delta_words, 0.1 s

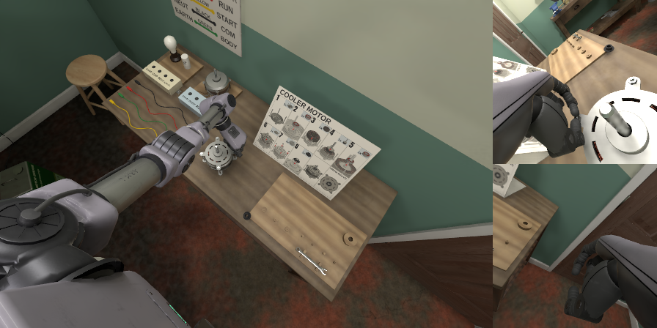R 385 753 -245, 0 100 0, 75 0 66, 8, tips 15 30 109, 22 63 109, 5 43 74, -11 40 66, -27 38 59. L -46 878 399, 5 100 -5, -75 7 66, 0, tips 16 -35 108, 21 -54 109, 5 -45 63, -12 -42 56, -28 -40 51. Base. Head 40 69. Camera 949, 0 93 36, 100 0 0

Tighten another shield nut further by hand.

R right 0 open 1t500500500i500500500m500500500r500500500l500500500 L left 1 down 3 near 2 tipaway 0 open 1t500495497i500501497m500501507r500501505l500501504 B500500500
